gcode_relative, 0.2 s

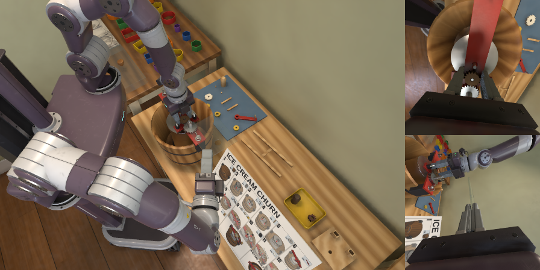R 441 -71 394, -5 100 0, 0 0 100, 3. L 321 154 245, 0 0 -100, 79 62 0, 39. Base. Camera 510 -410 1078, -11 50 -86, 99 9 -8

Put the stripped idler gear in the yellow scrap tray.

T1 G91 G1 X0.0 Y0.0 Z0.0 A0.0 B0.0 C0.0 S0.0
T2 G91 G1 X-0.1 Y0.2 Z-0.4 A0.0 B0.0 C0.0 S0.4
